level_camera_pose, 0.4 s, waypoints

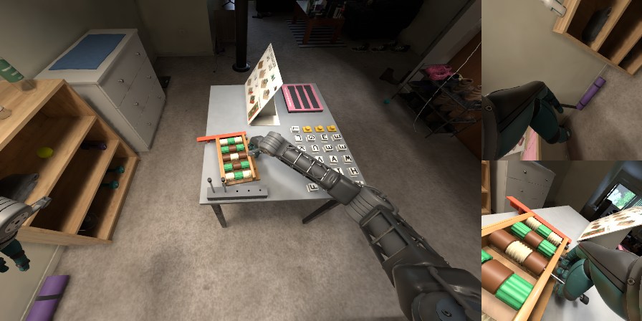R 68 659 466, -4 100 -1, -24 0 97, 18, tips 15 30 124, 24 63 125, 7 63 125, -10 41 65. L -604 511 -9, 2 87 -49, 100 2 7, 21, tips 15 -21 124, 15 -72 125, 7 -44 74, -10 -41 66. Base. Head -20 57. Camera 695, 0 84 54, 100 0 0
R517665366496600499476500597018t500500500i500500500m500500500r500500500 L349628248502587451600502507021t500500500i500500500m500500500r500500500 B500500500 E500500

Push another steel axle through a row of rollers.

R524665368499600499480500598024t500497500i500503500m499503500r500500501
